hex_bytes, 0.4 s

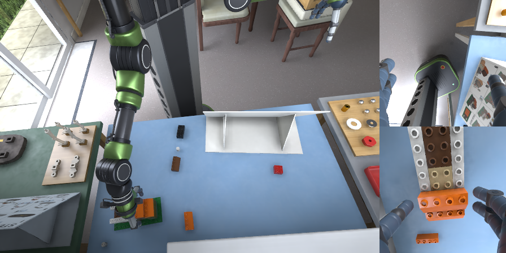R -265 763 117, -2 100 1, -15 -1 99, 84, tips 0 -51 145, 12 50 146, -12 50 146. L 463 535 737, 0 100 0, 4 0 -100, 126, tips 0 75 145, 12 -74 147, -12 -74 147. Base. Camera 863, -9 86 51, 99 10 0

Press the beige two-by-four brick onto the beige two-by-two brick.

82684669A81A8037C9560800800800800800800800800800800800800800800800000800800800800800800800800800800800800
